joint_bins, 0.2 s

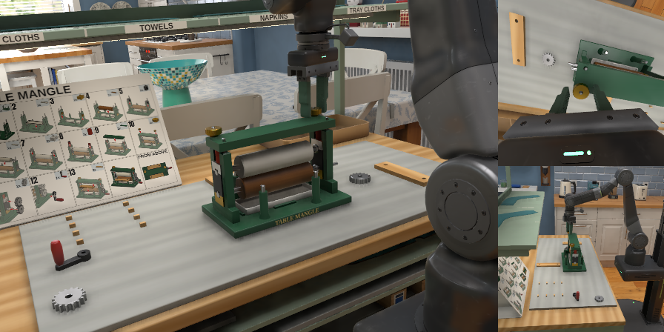R joints 3 27 82 1 71 -21, 531 -89 978, 0 2 -100, -30 95 1, 45. Torso joints 376. Base. Camera -240 480 1184, 84 -44 -32, -49 -87 -7

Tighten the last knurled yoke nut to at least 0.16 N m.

128 128 129 127 126 111 104 128 128 128 128
